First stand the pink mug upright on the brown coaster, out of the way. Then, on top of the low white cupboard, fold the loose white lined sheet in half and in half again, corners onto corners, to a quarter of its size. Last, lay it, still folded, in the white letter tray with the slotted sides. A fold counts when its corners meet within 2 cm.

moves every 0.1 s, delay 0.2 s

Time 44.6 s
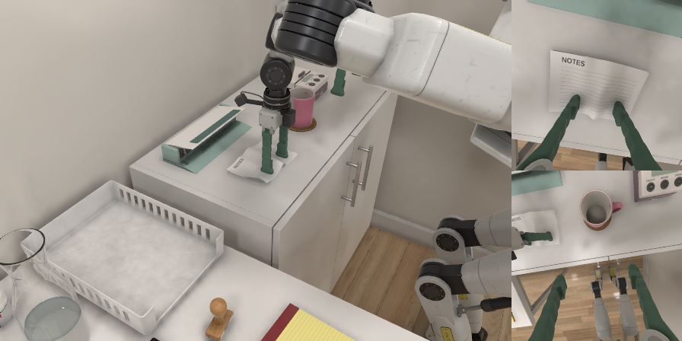C537 R555623510500600500552500586124e610527556 L508665480500600500549500587067e518554416

L500503500500500500492
hold
L501504500500500500490
L501504500
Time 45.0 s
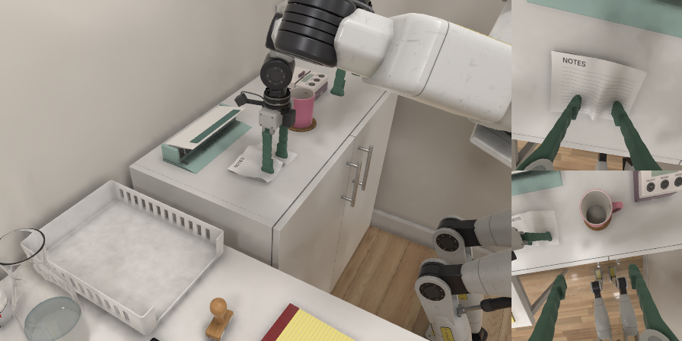C537 R555623510500600500552500586124e610527556 L508665480500600500549500587058e518554416

L501504500499500500490
hold
L500504500500500500490
L500504500
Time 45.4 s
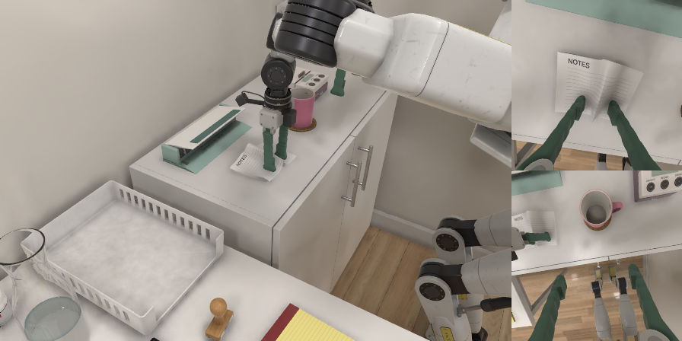C537 R555623510500600500552500586124e610527556 L508665481500600501549500587042e518554416

L500503500499500500490
L501503500499500500490
hold
L500503499499500499497
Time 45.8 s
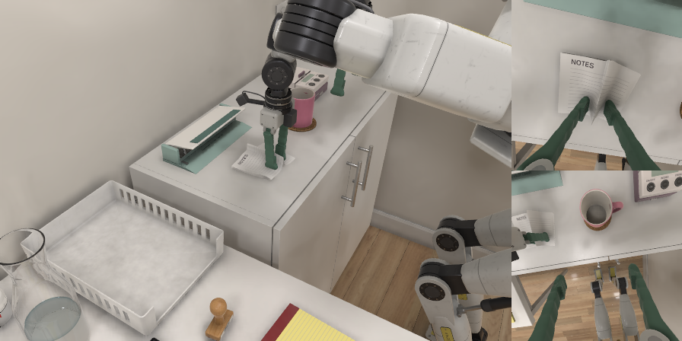C537 R555623510500600500552500586124e610527556 L508665481500600501549500587026e518554416

hold
L500503499500500500500
hold
hold
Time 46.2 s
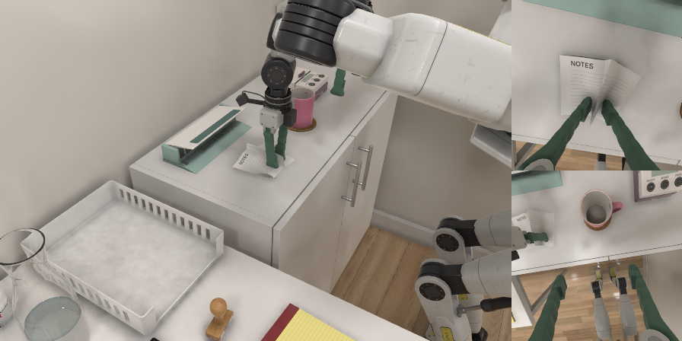C537 R555623510500600500552500586124e610527556 L509665482500600500549500587021e518555416

L500502499499500500492
hold
hold
hold
